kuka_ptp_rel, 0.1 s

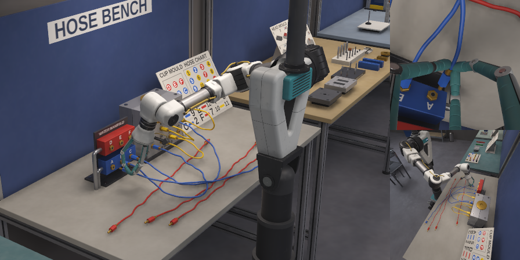R joints 67 24 -94 103 49 -72 -7, 591 36 75, 30 13 -95, -5 99 12, 0, tips 0 -12 198, 1 1 198, -5 3 197. Torso joints 501. Base. Camera -831 1565 1159, 54 -74 -40, -80 -60 0

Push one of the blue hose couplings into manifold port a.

PTP_REL {A1 0.45, A2 -1.85, A3 0.91, A4 -3.30, A5 2.89, A6 -1.03, A7 0.24}
GRIP(46.7)
